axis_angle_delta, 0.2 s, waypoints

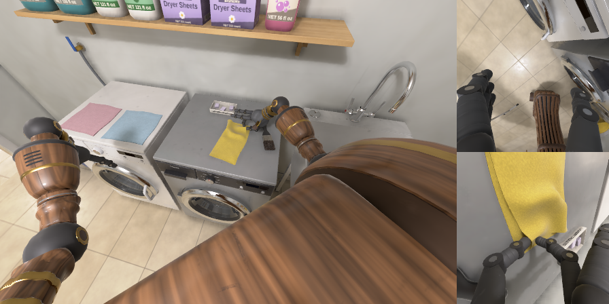R 663 -479 27, 52 32 -79, 63 48 61, 7, tips 0 -13 145, 23 103 129, 0 12 146, -23 101 131. L 699 236 90, 0 0 -100, 0 -100 0, 126, tips 0 76 145, 23 -74 147, 0 -74 147, -23 -74 147. Camera 116 -39 675, 54 -32 -78, -51 -86 0

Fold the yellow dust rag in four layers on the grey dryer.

right position: -0.1 -0.1 0.0; gripper: 0.0; thumb: 0.0 0.4 0.0; index: 0.0 0.0 0.0; middle: 0.0 -0.5 0.0; ring: 0.0 0.2 -0.2
